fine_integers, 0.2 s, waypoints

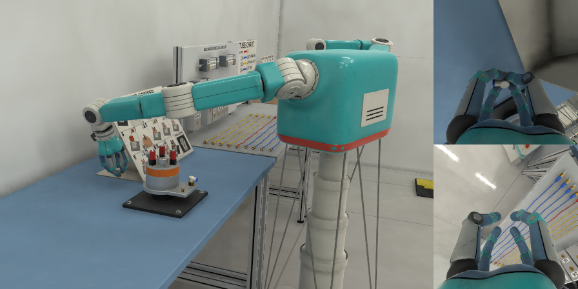R 315 -359 226, 0 0 -100, 97 23 0, 26, tips 0 -20 123, 20 0 123, 0 20 123, -20 0 123. L 473 562 51, -3 -31 -95, 65 -73 22, 10, tips 0 9 123, 13 0 122, 0 -14 123, -10 0 122. Base. Camera -704 1403 536, 64 -72 -26, -74 -67 3
31457,-35925,22639,19494,24625,-42,2637,0,-1980,12274,1983,0,12310,0,1997,12286,-2026,0,12349,47268,56204,5099,26761,9775,-1940,999,0,897,12256,1258,0,12215,0,-1443,12287,-1044,0,12241,0,0,0

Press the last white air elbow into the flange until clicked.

31464,-35924,22635,19494,24626,-42,2684,0,-1967,12270,2065,0,12366,0,2026,12297,-2018,0,12353,47238,56203,5129,26770,9763,-1949,0,0,-626,11322,-938,0,10788,0,987,10815,1191,0,10802,4,0,1
